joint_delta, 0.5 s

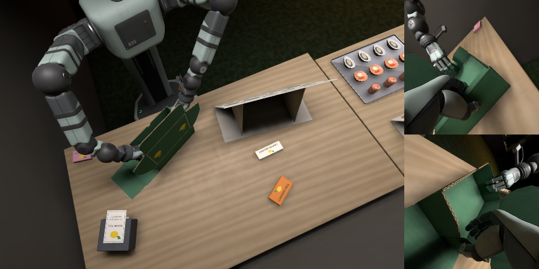R joints 122 18 -12 89 -44 -28 -107, 523 -239 837, 32 -1 -95, -18 98 -8, 27, tips 13 19 105, 19 58 105, 3 59 105, -10 59 102. L joints 116 14 39 111 5 2 -71, 429 -27 834, 1 -3 -100, -28 96 -3, 3, tips 13 -35 103, 18 -50 104, 3 -51 104, -10 -51 101. Torso joints 685. Base. Camera 883 -129 1732, -33 15 -93, 54 84 -6

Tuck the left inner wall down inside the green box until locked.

R520499495509498491505502t500499500i499501500m500500500r500502500 L500500500501500502501497t505468480i499522489m501512494r500505498 B500500500
